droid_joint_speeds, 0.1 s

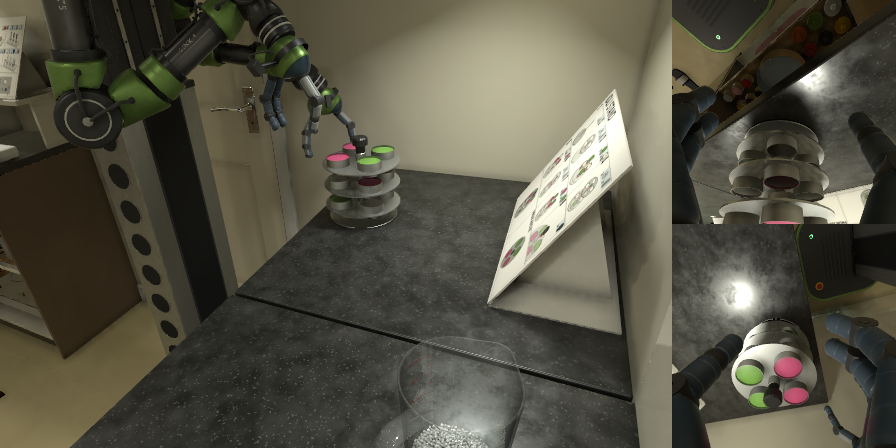R joints -47 -13 138 -33 -98 -135, 325 -46 1121, 0 1 -100, -98 18 0, 68, tips 0 -43 145, 12 42 146, -12 42 146. L joints 9 -48 129 -18 -42 -129, 249 240 968, 18 -19 -97, 71 70 0, 109, tips 0 64 146, 12 -62 147, -12 -63 147. Torso joints 814. Base. Camera 771 -762 1353, -41 78 -48, 90 43 -7

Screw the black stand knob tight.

[0.28, -0.33, 0.32, 0.29, 0.23, -0.31, 0.45, 0.000, 0.000, 0.000, 0.000, 0.000, 0.000, 0.000, 0.000, 0.000, 0.01, 0.00, 0.00, 0.01, 0.00, -0.01, 0.13, 0.000, 0.000, 0.000, 0.000, 0.000, 0.000, 0.000, 0.000, 0.000, 0.000, 0.000, 0.000, 0.00]
